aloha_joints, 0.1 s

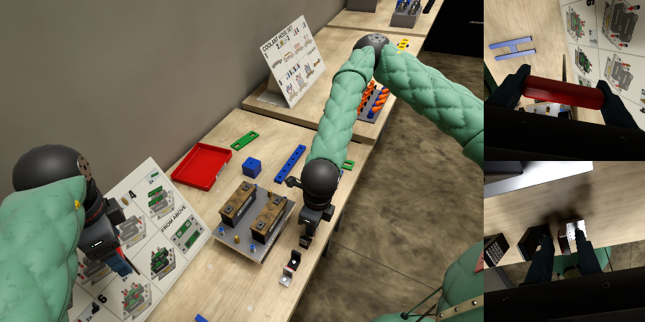R joints 104 34 -100 134 -85 80 -81, 503 -18 42, 1 1 -100, -1 -100 -1, 28. L joints 135 51 -123 99 -63 90 105, 755 349 279, 0 0 -100, 91 -42 0, 83. Torso joints 480. Base. Camera 376 408 738, 45 -56 -70, -83 -54 -11
[2.360, 0.891, -2.144, 1.731, -1.105, 1.574, 1.837, 0.76, 1.811, 0.593, -1.752, 2.337, -1.475, 1.394, -1.414, 0.25, 0.480, 0.000, 0.000, 0.000]

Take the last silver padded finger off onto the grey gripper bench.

[2.360, 0.891, -2.144, 1.731, -1.105, 1.574, 1.837, 0.55, 1.812, 0.594, -1.750, 2.338, -1.472, 1.396, -1.415, 0.25, 0.480, 0.000, 0.000, 0.000]
